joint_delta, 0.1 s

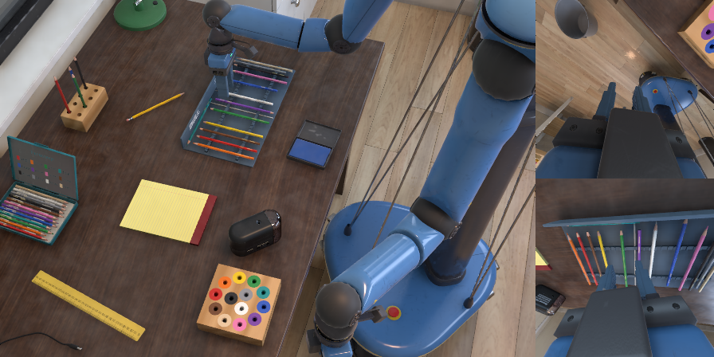R joints 23 15 83 10 -102 1, 494 -350 100, 1 19 -98, -39 -90 -18, 36. L joints 36 7 105 -2 -109 -38, 402 461 163, 3 7 -100, -1 -100 -7, 32. Torso joints 739. Base. Camera 564 850 1357, -8 -57 -82, -98 18 -2

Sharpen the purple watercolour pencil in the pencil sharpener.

R546564363530525486500 L501499501500500499500 B500500500
